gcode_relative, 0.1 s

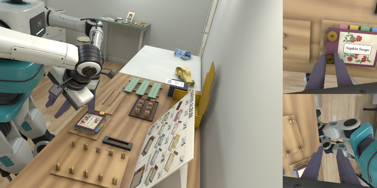R 277 -356 215, -42 38 -82, -68 47 57, 34. L 377 -94 50, 0 0 -100, -13 -99 0, 21. Base. Camera 426 -960 620, 18 86 -47, 98 -12 14

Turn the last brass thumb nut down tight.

T2 G91 G1 X-0.1 Y-0.4 Z-0.1 A0.0 B0.0 C-12.4 S13.7
